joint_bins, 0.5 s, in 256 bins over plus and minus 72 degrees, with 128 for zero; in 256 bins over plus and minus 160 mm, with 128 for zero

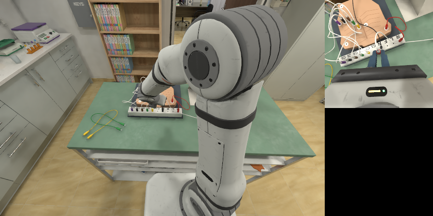R joints -33 13 127 -60 31 102, 511 170 172, 54 -19 -82, -32 -95 0, 11. Torso joints 541. Base. Head 0 48. Camera 2 150 690, 67 0 -74, 0 -100 0

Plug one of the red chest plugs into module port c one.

132 146 126 88 113 156 0 128 128 128 128 128 128
